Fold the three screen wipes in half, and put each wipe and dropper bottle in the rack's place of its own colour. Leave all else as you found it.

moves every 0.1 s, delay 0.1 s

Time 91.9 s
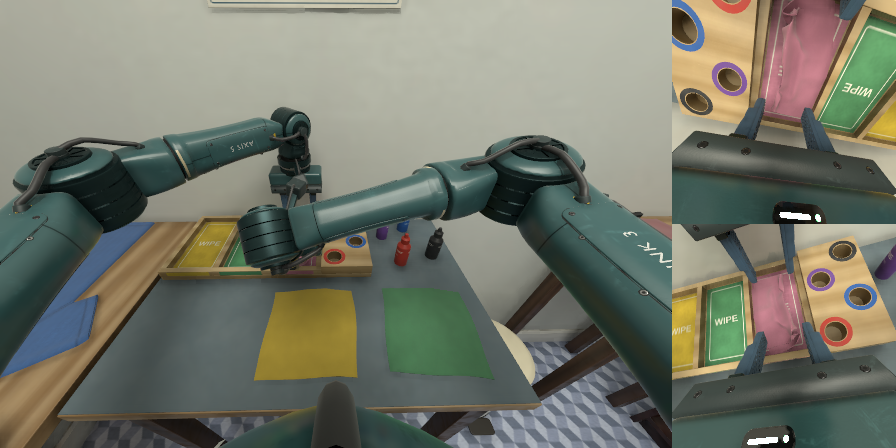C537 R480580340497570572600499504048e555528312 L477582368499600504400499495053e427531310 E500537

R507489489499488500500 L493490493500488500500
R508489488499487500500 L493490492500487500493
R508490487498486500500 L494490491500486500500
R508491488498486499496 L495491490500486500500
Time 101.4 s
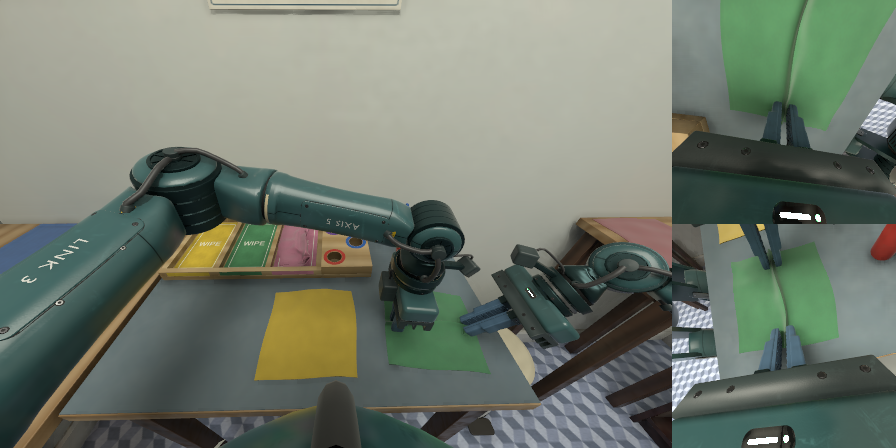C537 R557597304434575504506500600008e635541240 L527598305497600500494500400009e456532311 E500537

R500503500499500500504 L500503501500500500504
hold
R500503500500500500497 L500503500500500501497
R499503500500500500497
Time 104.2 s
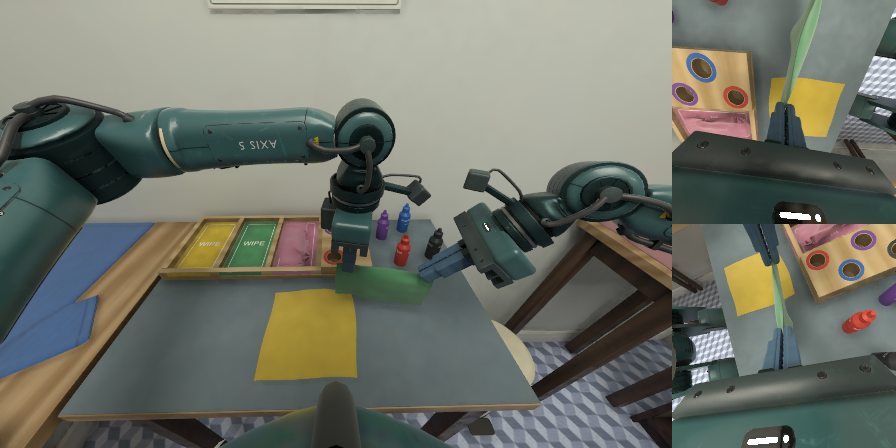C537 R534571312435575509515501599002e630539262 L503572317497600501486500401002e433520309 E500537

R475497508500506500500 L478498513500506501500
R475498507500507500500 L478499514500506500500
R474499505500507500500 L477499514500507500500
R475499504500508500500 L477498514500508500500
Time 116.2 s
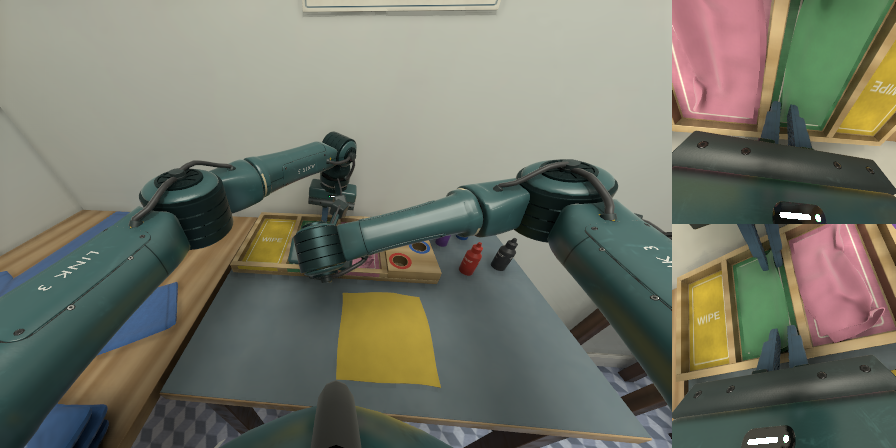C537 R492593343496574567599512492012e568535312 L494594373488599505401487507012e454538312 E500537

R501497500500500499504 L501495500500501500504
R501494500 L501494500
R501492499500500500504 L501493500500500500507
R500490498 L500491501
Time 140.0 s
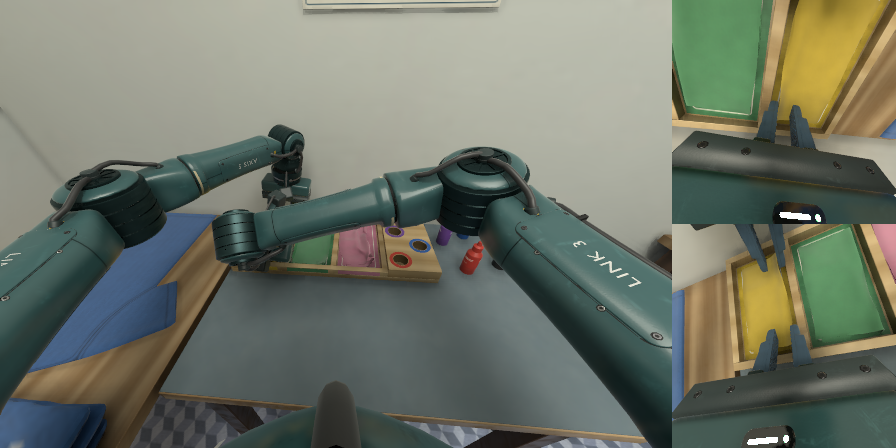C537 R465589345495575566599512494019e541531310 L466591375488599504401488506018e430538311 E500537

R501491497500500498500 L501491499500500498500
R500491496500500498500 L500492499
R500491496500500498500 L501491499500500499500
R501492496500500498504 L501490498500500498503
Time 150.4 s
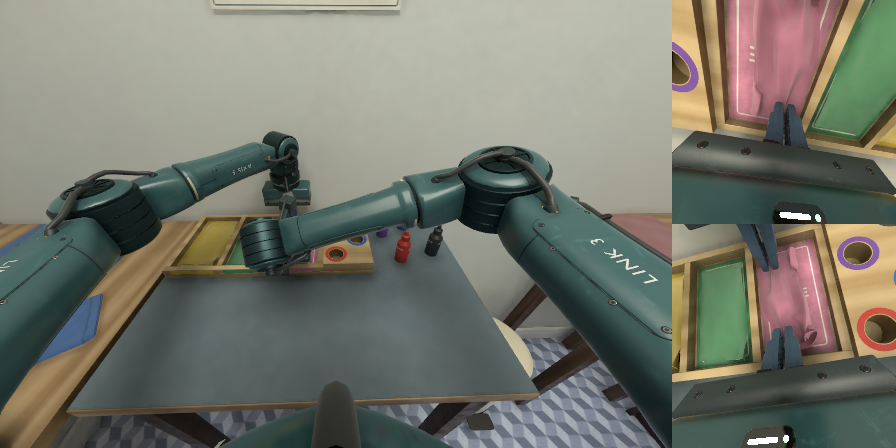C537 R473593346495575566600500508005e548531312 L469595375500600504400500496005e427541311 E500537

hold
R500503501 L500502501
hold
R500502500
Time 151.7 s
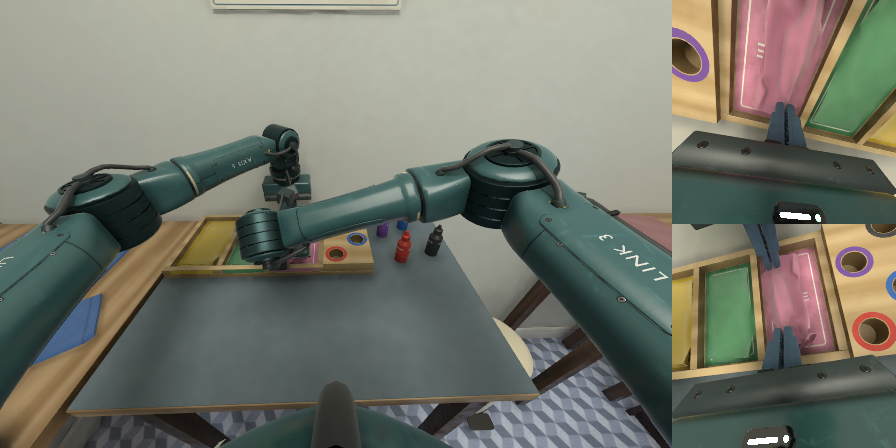C537 R473589345495575566600500508003e549529311 L470590375499600504400500491002e428540311 E500537

R499487499500502500500 L500487500500502500500
R499487499500502500500 L500486500
R498487499500502500500 L501485500500502500500
R498486499 L500486500
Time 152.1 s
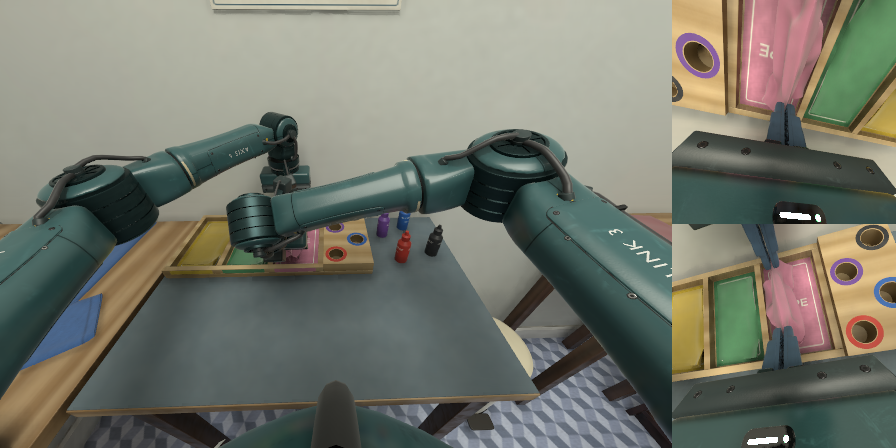C537 R472583345497575566600500505003e548527311 L470585375500600504400500494002e428537311 E500537

R497486499500501500500 L499487499500501500500
R497488499500501500500 L499488499500501500500
R497490499500502500500 L499489499
R498492500 L499492500500501500500
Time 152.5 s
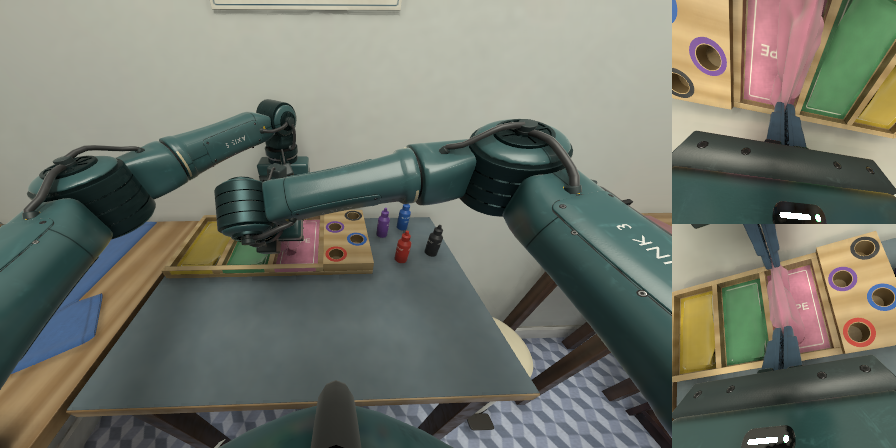C537 R471578345497575566600500504003e547524310 L470580375500600504400500496002e428534311 E500537

R499494500 L499494500
hold
hold
hold
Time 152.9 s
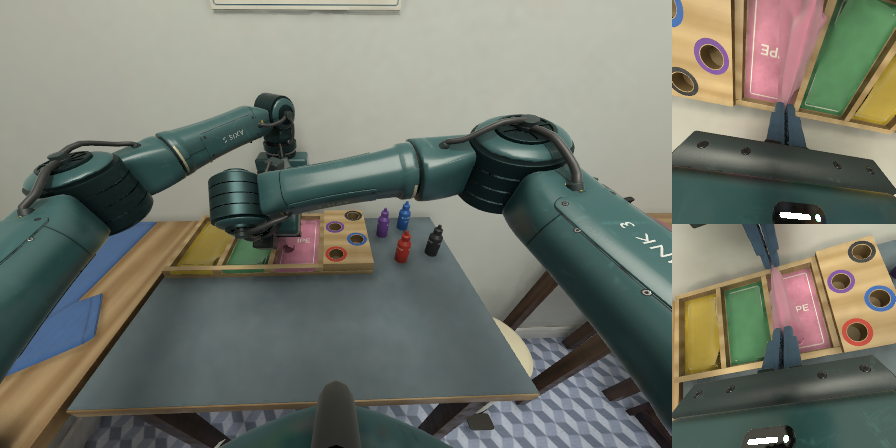C537 R471576345498575566600500503003e546523310 L469577375500600504400500496002e428533310 E500537

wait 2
R500502500 L500502500
R500504501 L501503500
R501507501 L501505499
R501509501 L501506498
R501511501 L500508498
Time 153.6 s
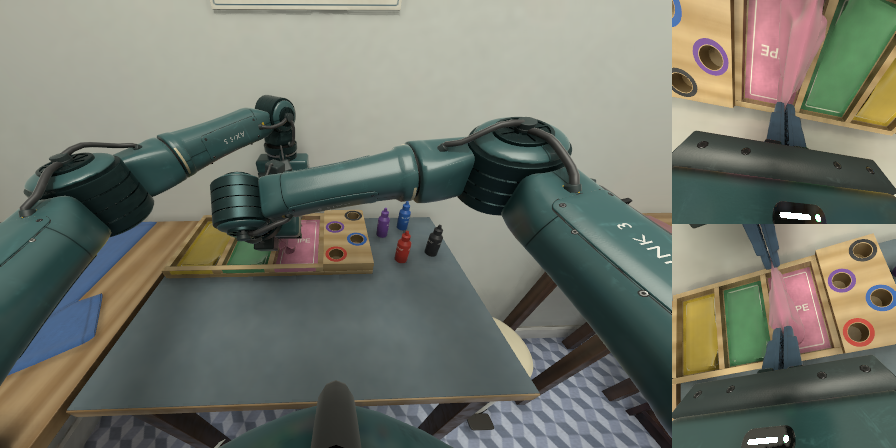C537 R471577345498575566600500503003e546524310 L470578375500600504400500496002e428533310 E500537

R501512500 L500509499
R501513500 L500510499499500500500
R500512501 L499511499
R499513501 L499512499
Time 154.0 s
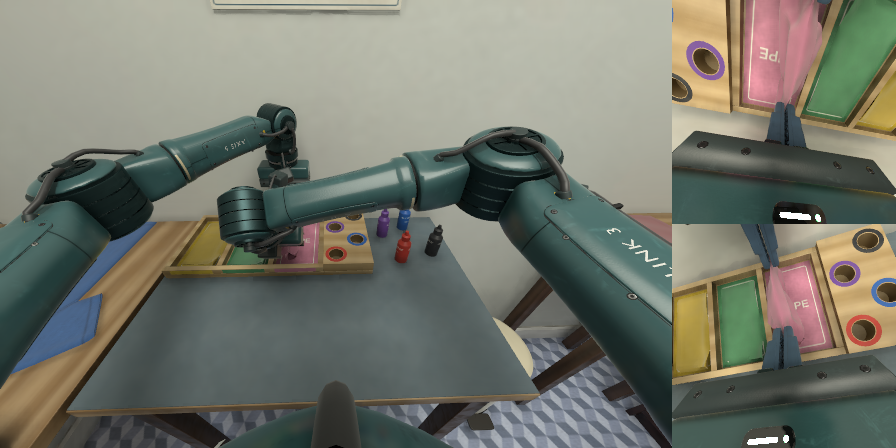C537 R471582345498575566600500503003e546526311 L470582374500600504400500496002e427535310 E500537

R498513500 L499511499
R497512500 L499510500
R496511500 L498511500
R496510500 L497511499
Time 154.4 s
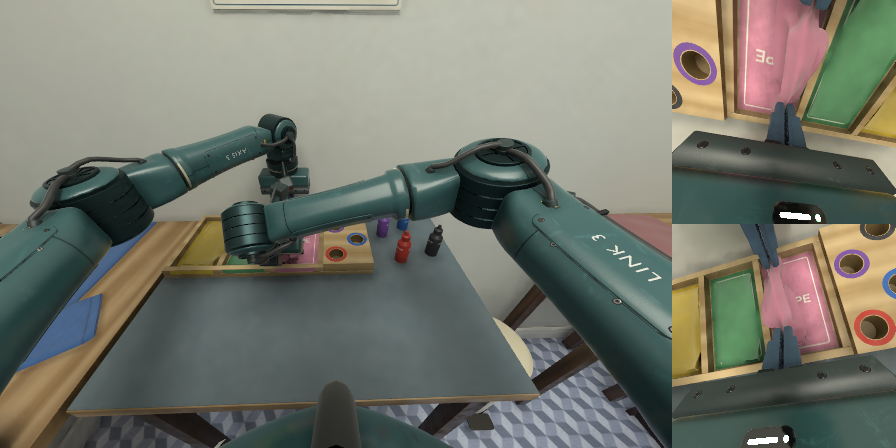C537 R471587345498575566600500503003e545529311 L469586374500600503400500496002e426537310 E500537

R497509501 L497509499
R498507501 L498506500
R498505500 L498505501
hold
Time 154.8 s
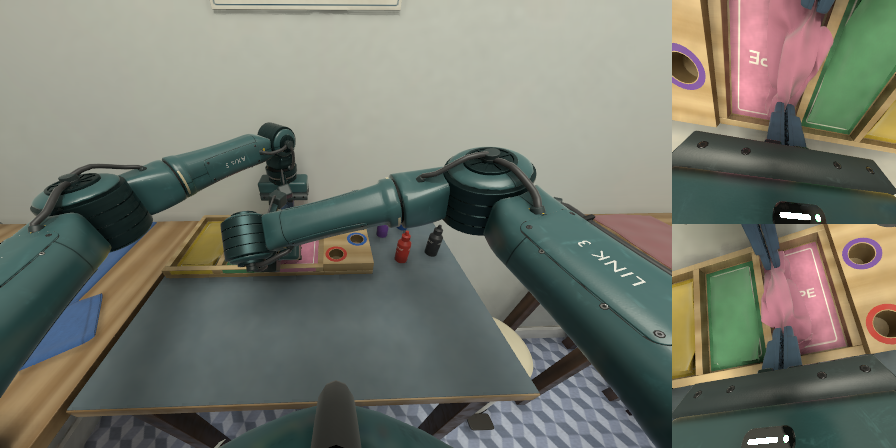C537 R469591346498575566600500503003e543532311 L468590374500600503400500497002e425539310 E500537

hold
R500501500
hold
hold
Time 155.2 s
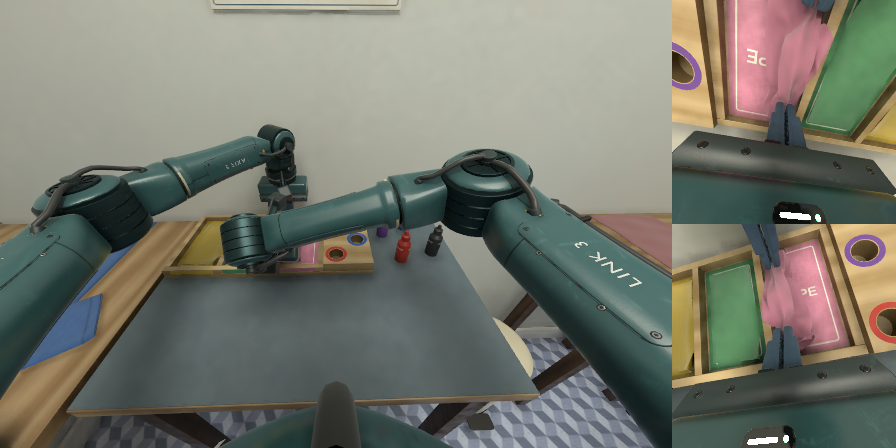C537 R469592346498575566600500503003e543532311 L468591374500600503400500496002e425540310 E500537

hold
R500500500500500500515
R500500500500500499506
hold
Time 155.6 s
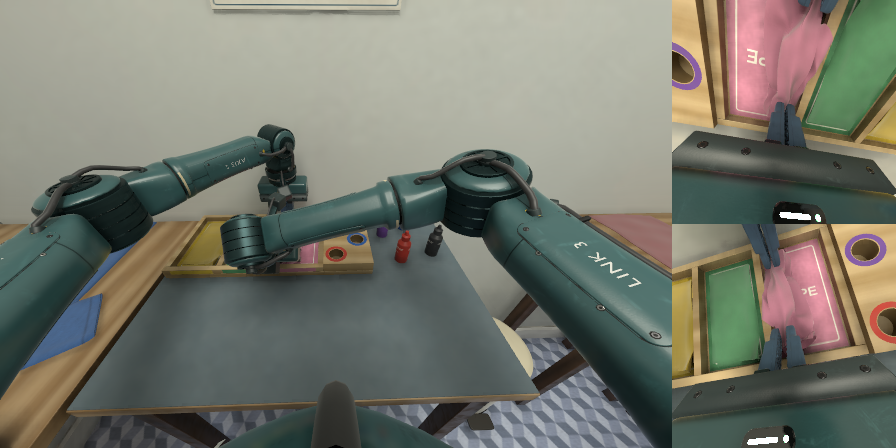C537 R469592346498575566600500503013e543532311 L468591374500600503400500496002e425540310 E500537

R499500500500500500497
hold
R500500500500500500504
hold
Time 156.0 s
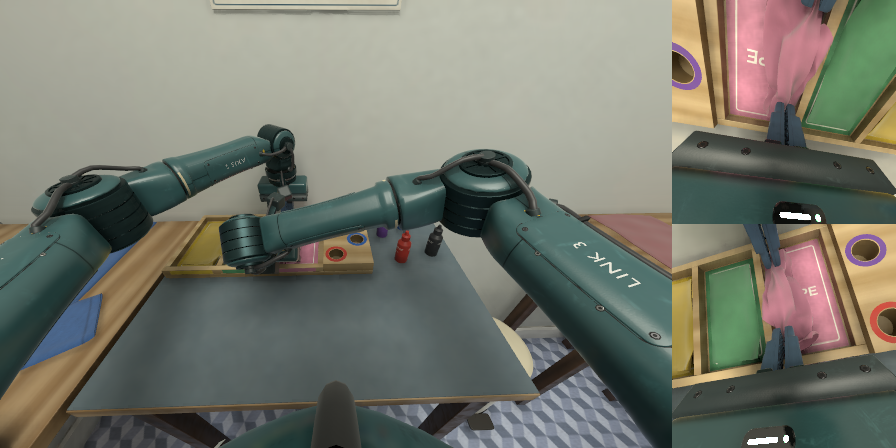C537 R469592346499575566600499503005e542532311 L468591374500600503400500496002e425540310 E500537

hold
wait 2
R500500500500500500497
hold
hold
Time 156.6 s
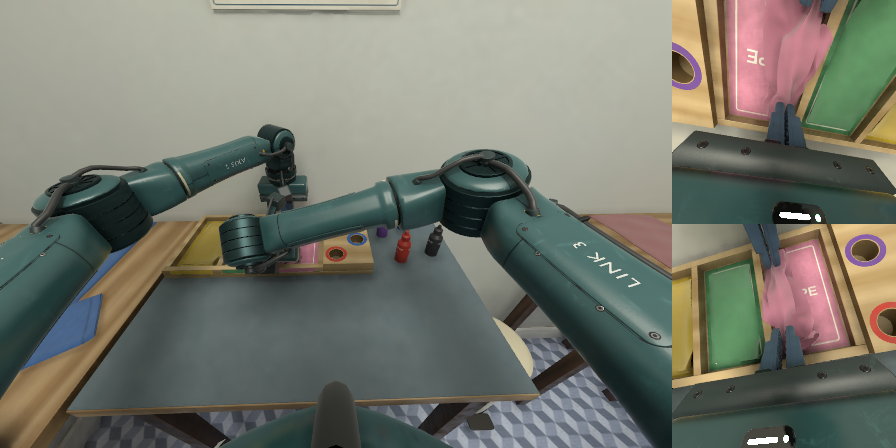C537 R469592346499575566600499503005e542532311 L468591374500600503400500496002e425540310 E500537

R500500500500500500497
hold
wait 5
R500498500 L500498500
R500495500 L501496500
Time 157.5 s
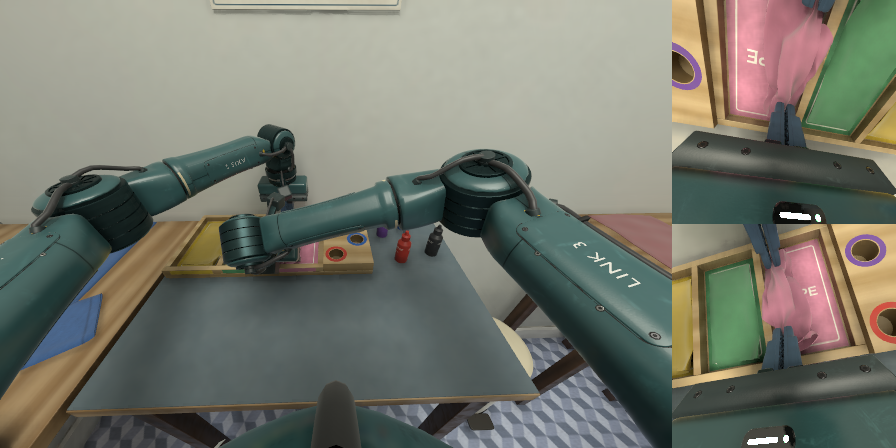C537 R469592346499575566600499503003e542532311 L468591374500600503400500496002e425540310 E500537

R500492500500500501500 L501494501
R501490500e502491499 L501492501
R501487499 L501490501501501500500
R501485499 L501488501
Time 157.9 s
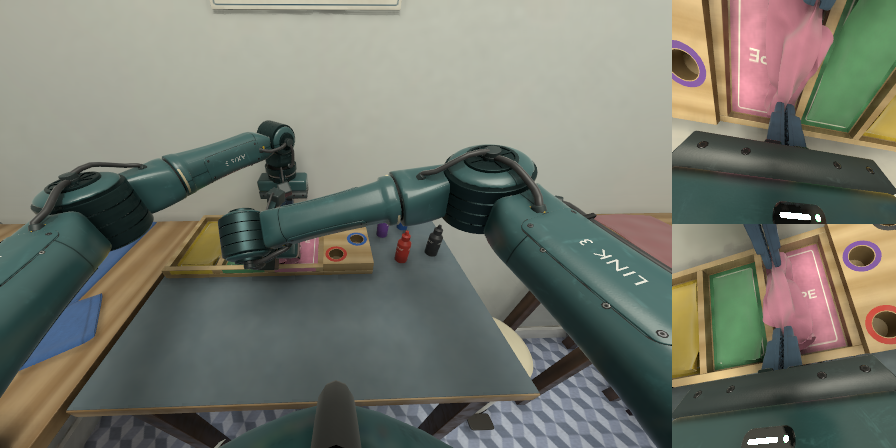C537 R469589345498575566600500503003e543530311 L468589374500600503400500496002e425538310 E500537

R501485499 L501487501
R501485500 L502487500
R501485500 L502486500
R501484500 L501486500
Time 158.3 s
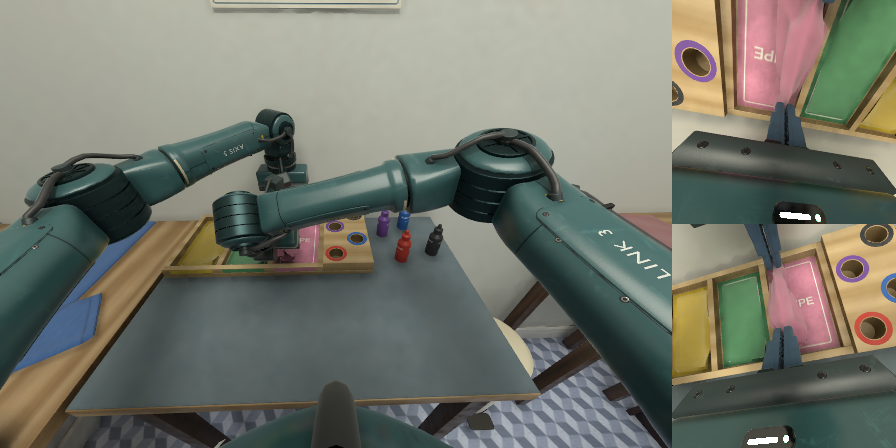C537 R469582345498575566600500503003e544526310 L469583374500600504400500497002e426536310 E500537

R501485500 L501486500
R502486500 L501487500
R502487500 L501487500
R501488500 L501489500
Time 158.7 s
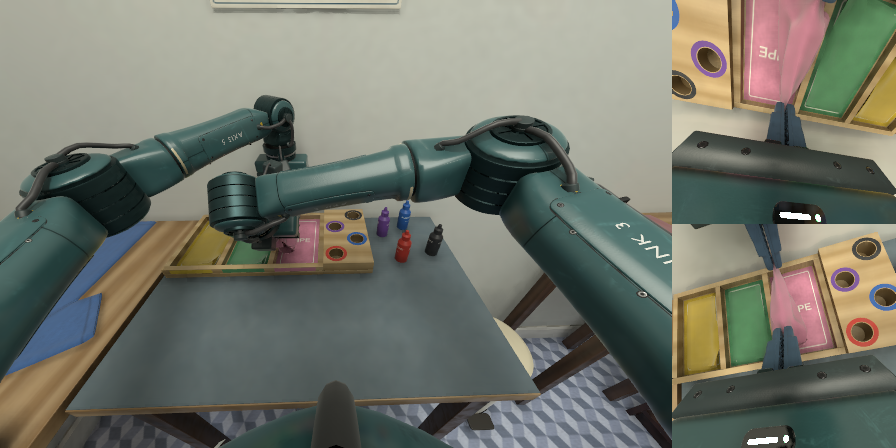C537 R470577345498575566600500503003e545523310 L469578374500600504400500497002e427533310 E500537

R501492499 L501491500
R501495500 L500494500
R500497500 L500497500
hold
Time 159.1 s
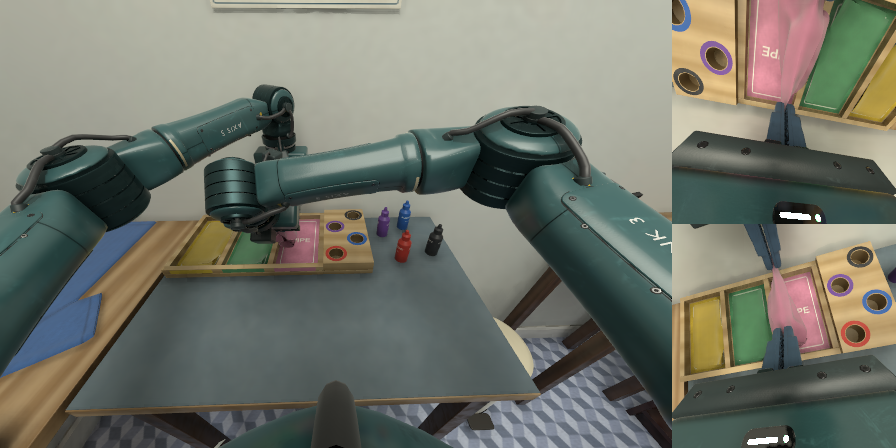C537 R470572345498575566600500503003e546521309 L470573374500600504400500497002e428531310 E500537

R500500500
hold
hold
R501498500 L501498500
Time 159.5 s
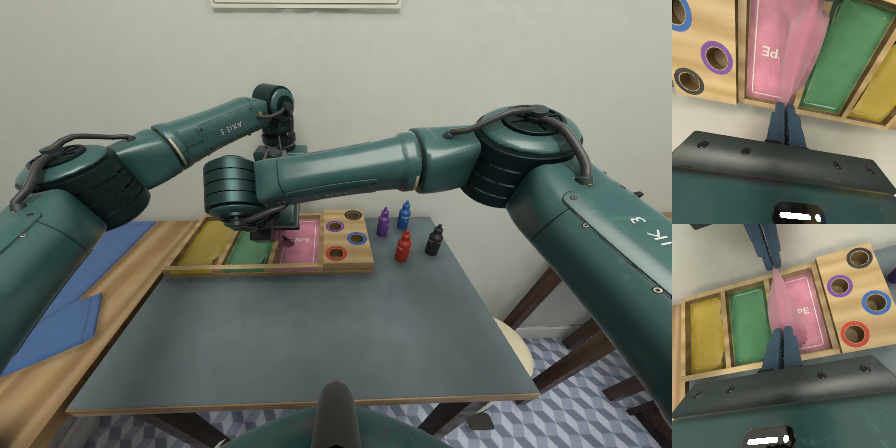C537 R470572345498575566600500503003e546521309 L470573374500600504400500497002e428531310 E500537

R503496499 L502495500
R504493499501500500500 L504492499
R505491498 L505490497501500500500
R506490497501500500500 L505488496
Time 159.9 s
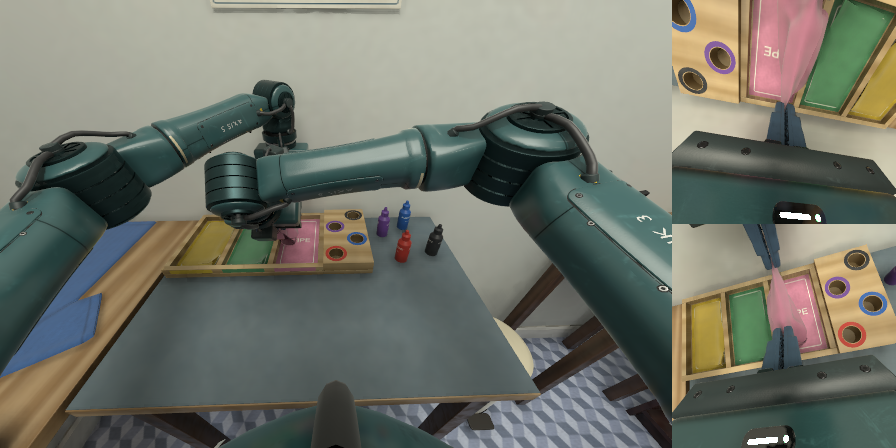C537 R471571345498575566600500503003e547520309 L470572374500600504400500497002e429530310 E500537

R506491497502500500500 L505486496502499500500
R506493496 L506486496
R506495496502501500514 L505486496502500500500
R505497496502501500506 L505485495502500500500
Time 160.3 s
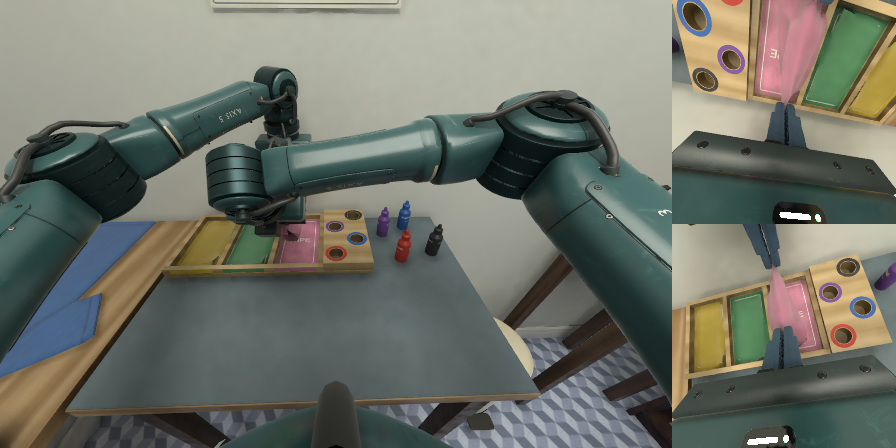C537 R474566343498573568600500503003e550518309 L473565372500600507400500496002e429527310 E500537

R504499495503500500520 L505485495502500500500
R504500494503500500500 L505485494502500500500
R505500495503500500532 L504485493502500500500
R504500495504500500500 L503485494503500500500
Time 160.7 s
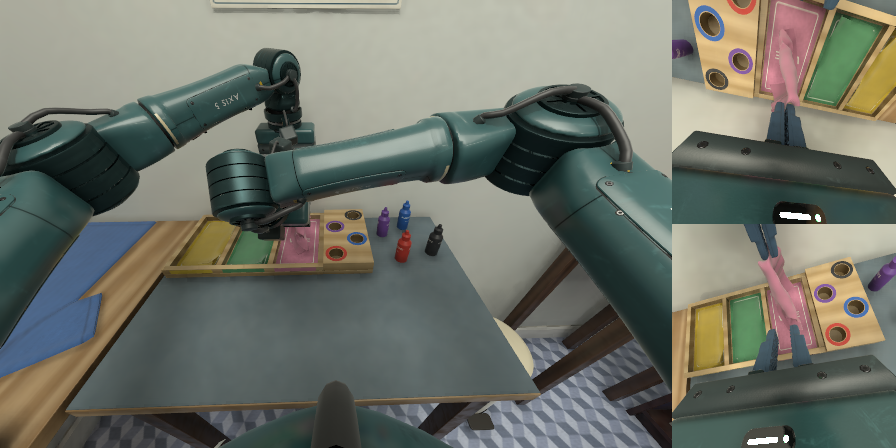C537 R476566341498570571600500503023e551516309 L475559370500600510400500497002e428524309 E500537

R503501494504500500518 L504485494503500500500
R502501493503500500500 L503486494502500500500
R502500494503500500500 L502486493502500500500
R501500495503500500500 L501487492503500500500
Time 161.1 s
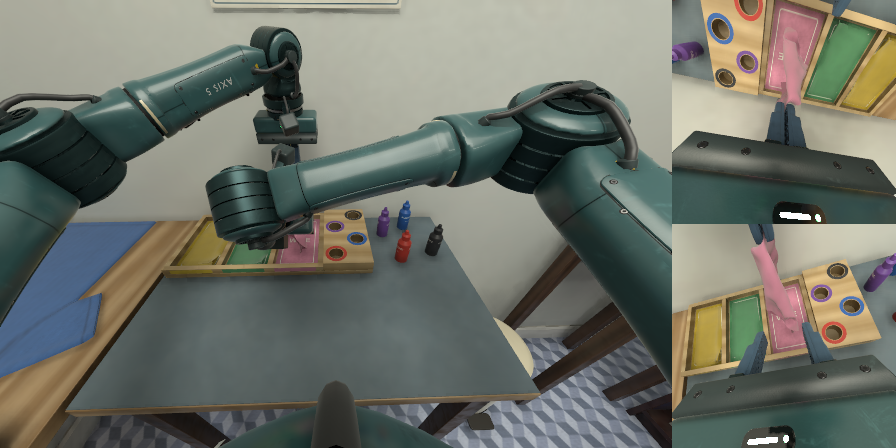C537 R477566339498566575600500503050e552516309 L476553368499599514400500497002e427521308 E500537

R501501494503500500500 L500488491503500500500
R501501495503500500500 L500488491503500500500
R500502495503500500500 L501487491503500500500
R500503494503500500500 L501487491503500500500
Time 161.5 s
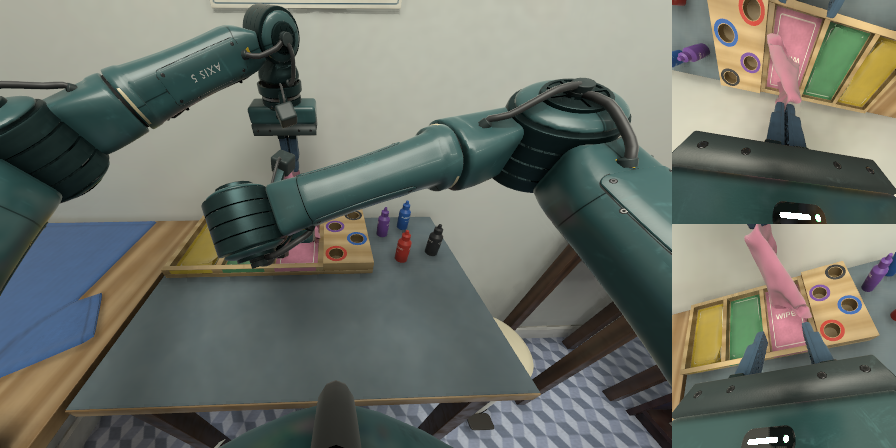C537 R478566337498563577600500503050e551515308 L477548364500598518400500497002e424518307 E500537

R500503494503500500500 L501487490502500501500
R501503495503500500500 L501488490502500501500
R501503495502500500500 L501490491502500500500e493490495
R500502496502500500500 L500493494502500500500
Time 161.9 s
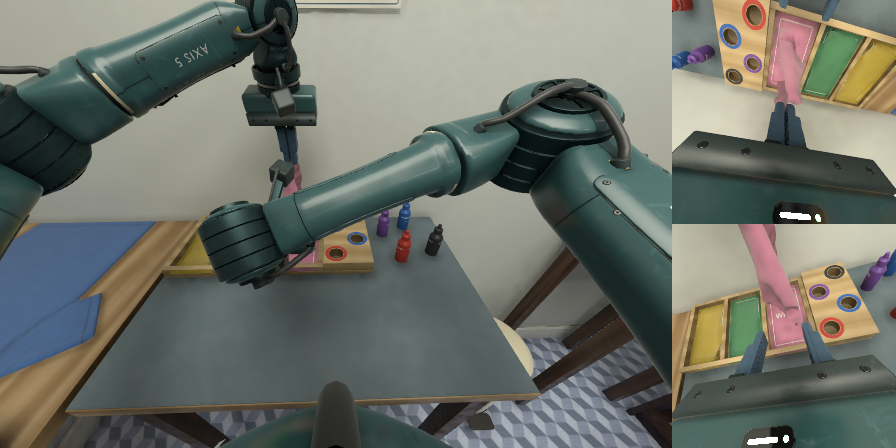C537 R478567334498559581600500503050e550516308 L477542360499598522400499497002e422516305 E500537

R500502497 L500495496e496491495
hold
R500500500
hold
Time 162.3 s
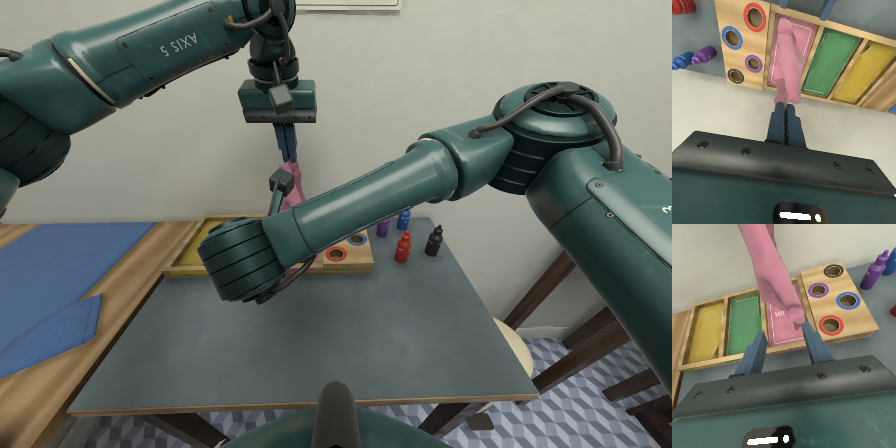C537 R478569333498558582600500503050e549516308 L477540358499597524400499497002e421512303 E500537

hold
hold
hold
hold
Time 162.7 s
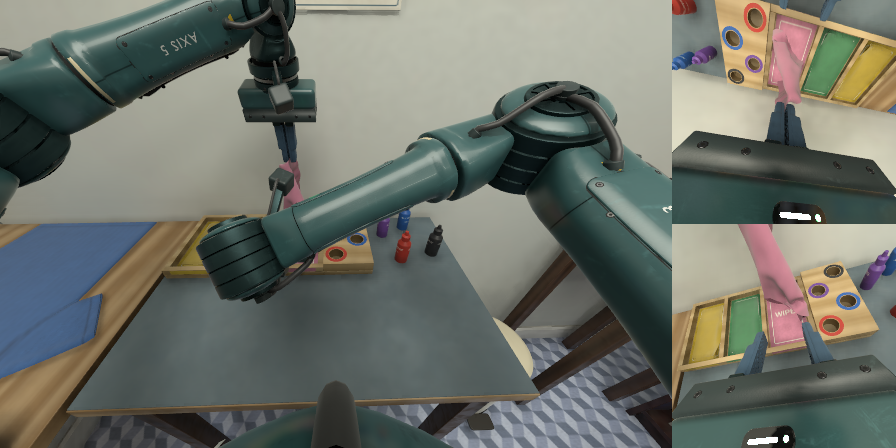C537 R478568333498558582600500503050e549516308 L477540358499597524400499497002e421512303 E500537

hold
hold
hold
hold
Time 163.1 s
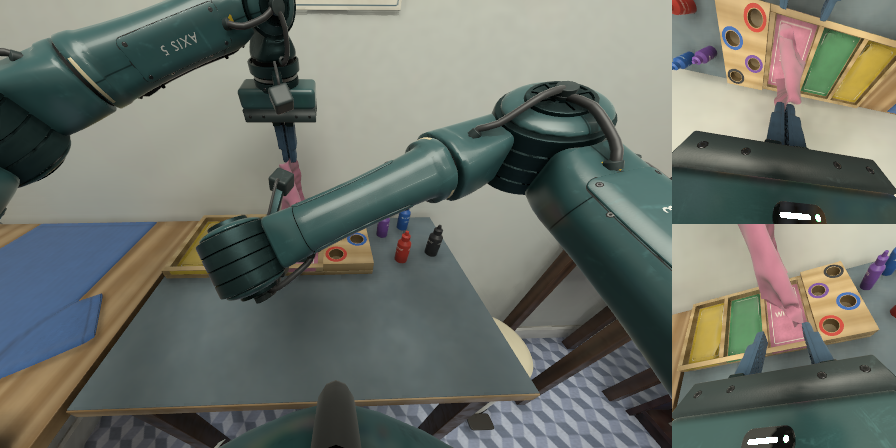C537 R478568333498558582600500503050e549516308 L477540358499597524400499497002e421512304 E500537

L500500500501500500500
hold
hold
hold
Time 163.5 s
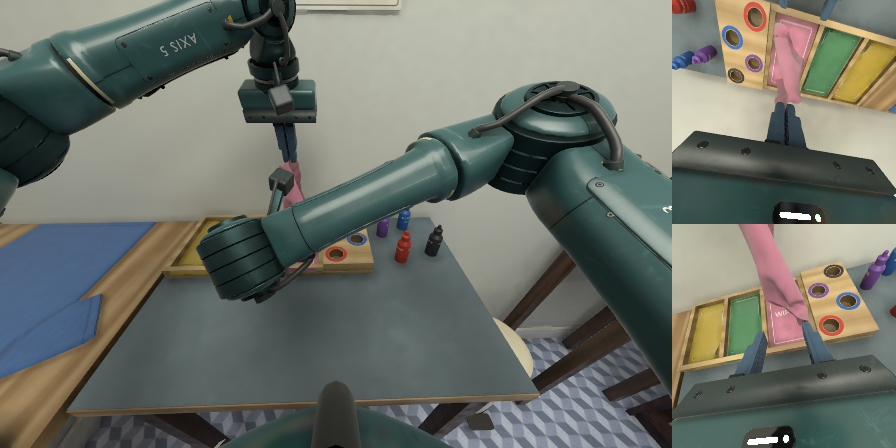C537 R478568333498558582600500503050e549516308 L477540358499597525400499497002e420513303 E500537

hold
hold
hold
hold
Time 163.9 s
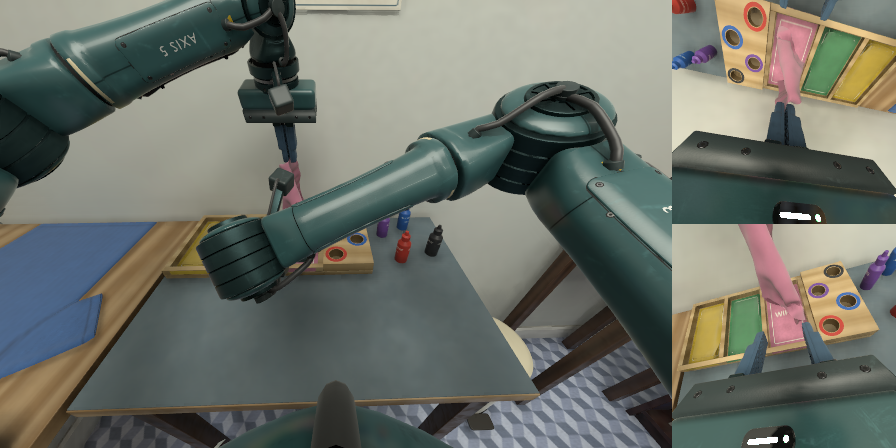C537 R478568333498558582600500503050e549516308 L477540358499597525400499497002e420512303 E500537

hold
hold
hold
hold
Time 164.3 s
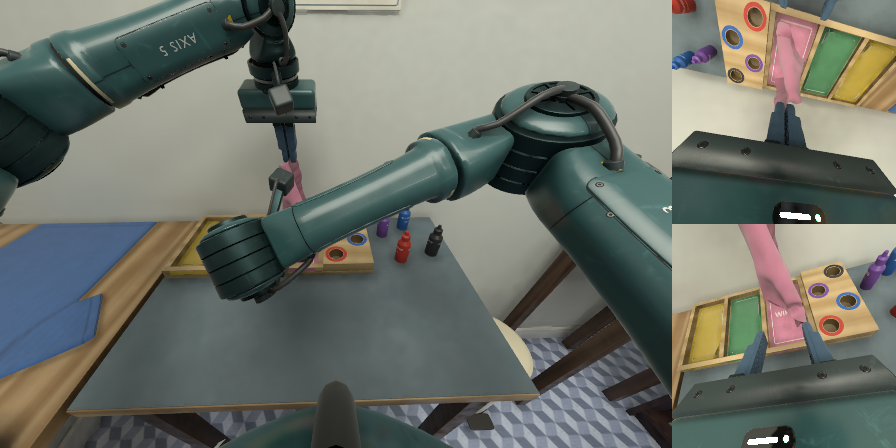C537 R478568333498558582600500503050e549516308 L477540358499597525400499497002e420512303 E500537

hold
hold
hold
hold
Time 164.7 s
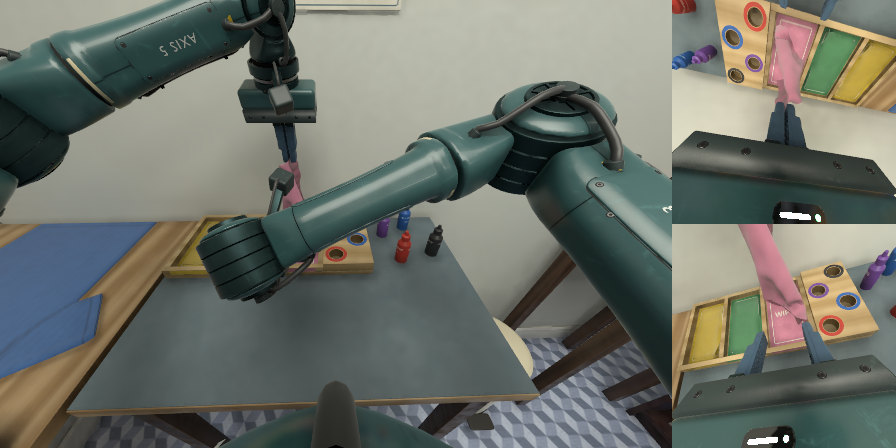C537 R478568333498558582600500503050e549516308 L477540358499597525400499497002e420512303 E500537

hold
hold
hold
hold
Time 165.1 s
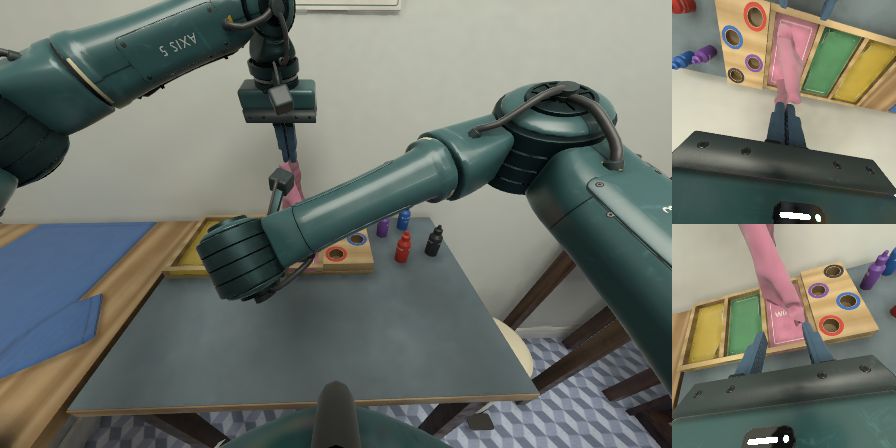C537 R478568333498558582600500503050e549516308 L477540358499597525400499497002e420512303 E500537

L500500499500496499500
L499500499500491497500
L499500500500485496500
L500500500500481495500
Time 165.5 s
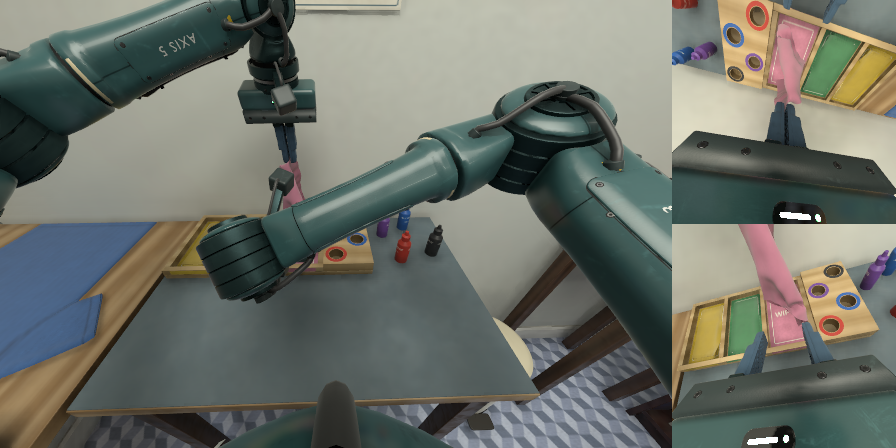C537 R478568333498558582600500503050e549516308 L477540358499597525400501490002e420513303 E500537

L500500500500477494500
L500500500500475494500
L500500500500474493500
L500500500500474493500
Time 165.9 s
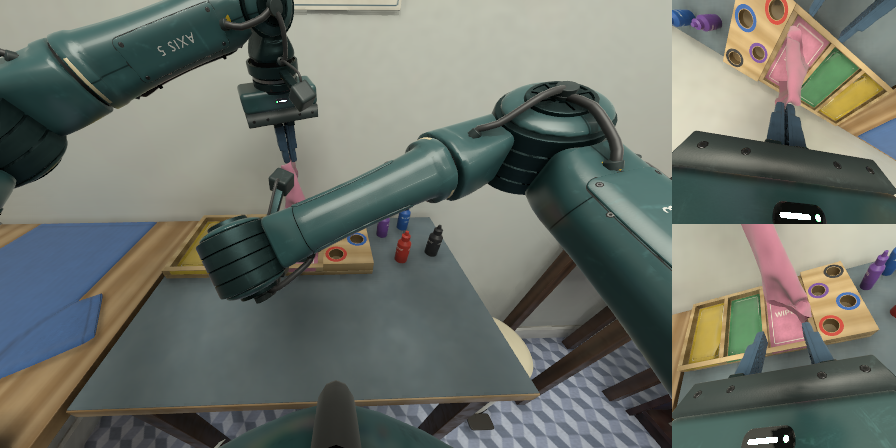C537 R478568333498558582600500503050e549516308 L477540358499597524409509460002e420512303 E500537

L499500500500474493500
L499500500500474494500
L500500500500476494500
L500499500500478495500
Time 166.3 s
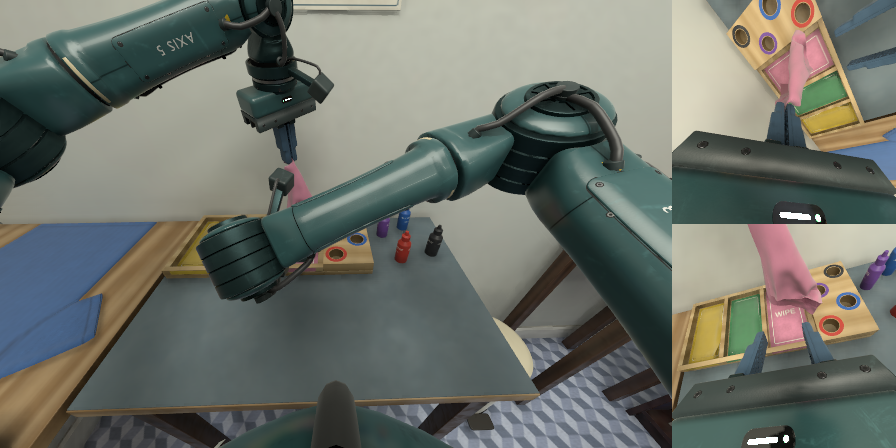C537 R478568333498558582600500503050e549516308 L477540357499597524432517428002e420512303 E500537

L500500500500483496500
L500500500501488497500
L500501500501494498500
L500500500500498499500
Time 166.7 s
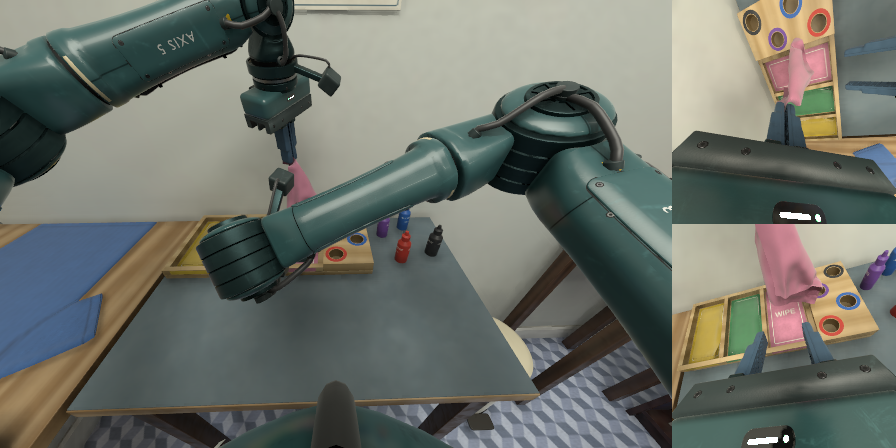C537 R478568333498558582600500503050e549516308 L477540357499597524454521414002e420512303 E500537

hold
hold
hold
hold
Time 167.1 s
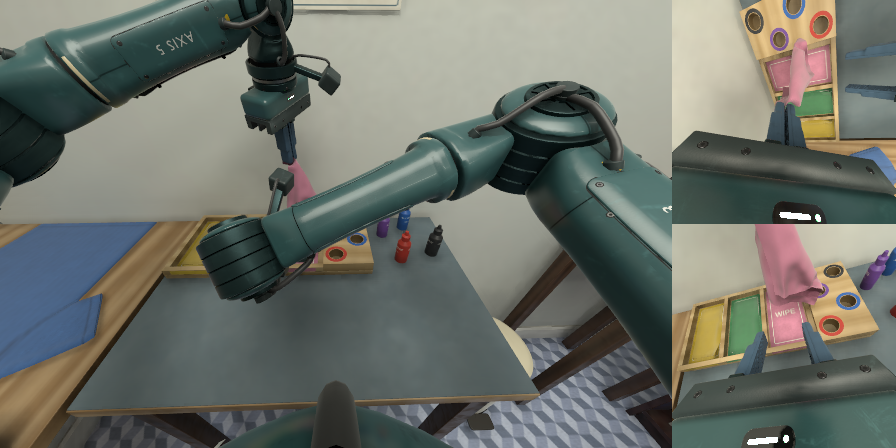C537 R478568333498558582600500503050e549516308 L477540357500597524456522413002e420512303 E500537

hold
hold
hold
hold
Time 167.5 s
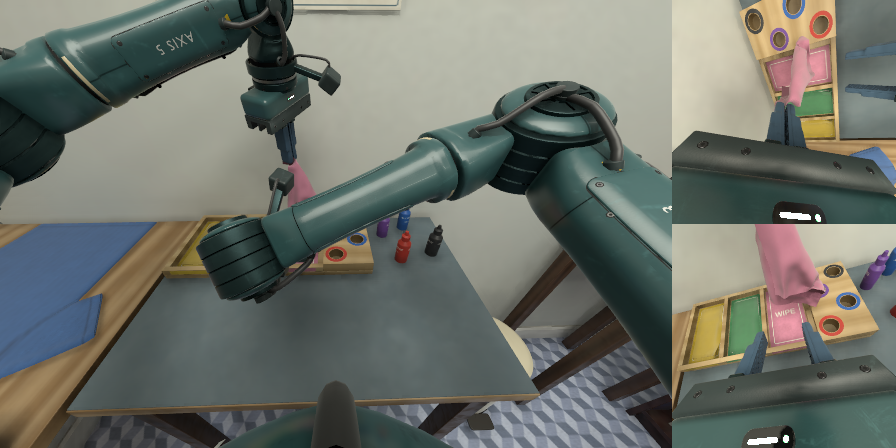C537 R478568333498558582600500503050e549516308 L477540357500597524456522413002e420512303 E500537

hold
hold
hold
hold
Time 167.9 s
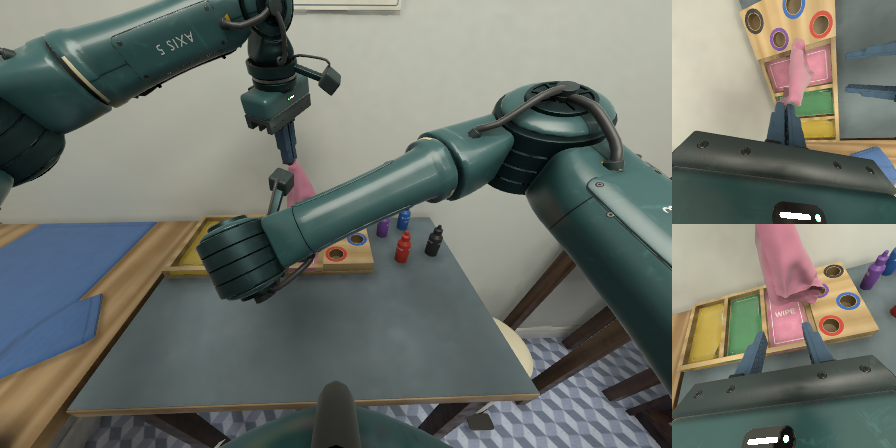C537 R478568333498558582600500503050e549516308 L477540357500597524456522413002e420512303 E500537

hold
hold
hold
hold
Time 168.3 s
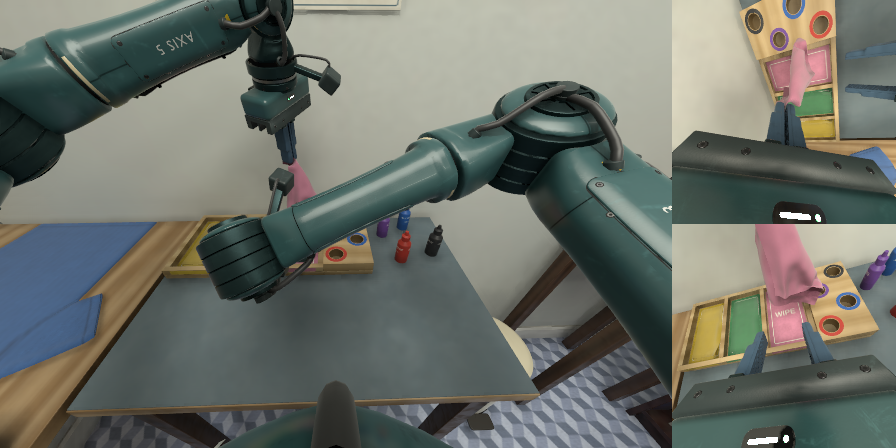C537 R478568333498558582600500503050e549516308 L477540357500597524456522413002e420512303 E500537

hold
hold
hold
hold
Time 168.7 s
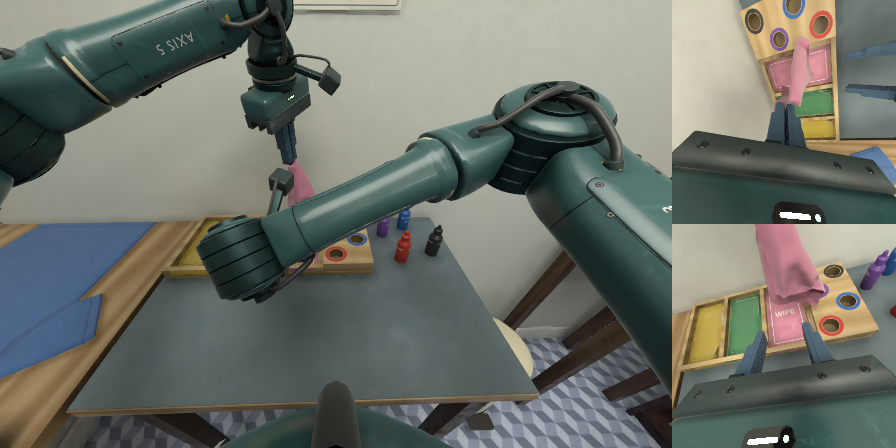C537 R478568333498558582600500503050e549516308 L477540357500597524456522413002e420512303 E500537

hold
hold
hold
hold
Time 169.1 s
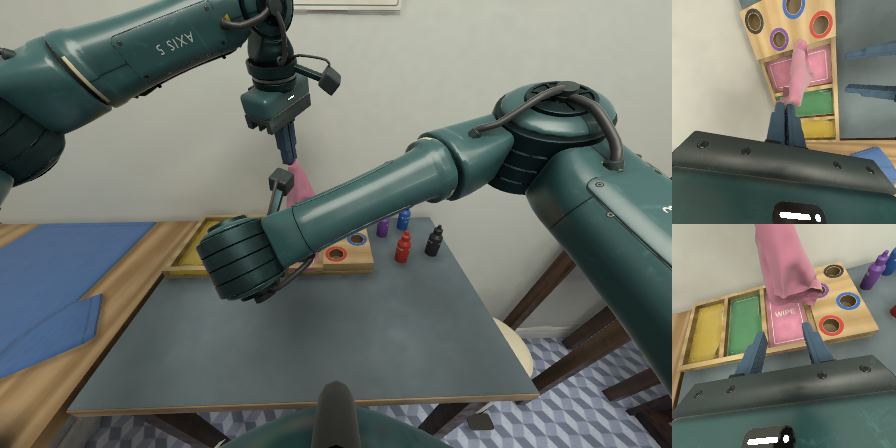C537 R478568333498558582600500503050e549516308 L477540357500597524456522413002e420512303 E500537

hold
hold
hold
hold
